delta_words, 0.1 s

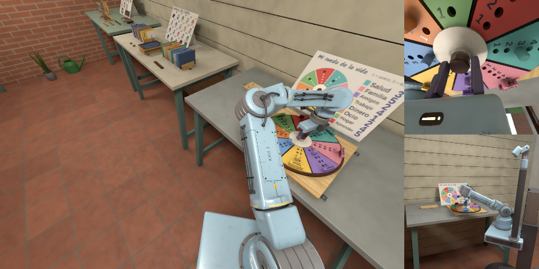R 479 534 464, 0 100 0, 92 0 39, 40. Base. Camera 1450, 0 76 65, 100 0 0

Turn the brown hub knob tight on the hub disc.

R left 6 away 7 ccw 28 B500500500
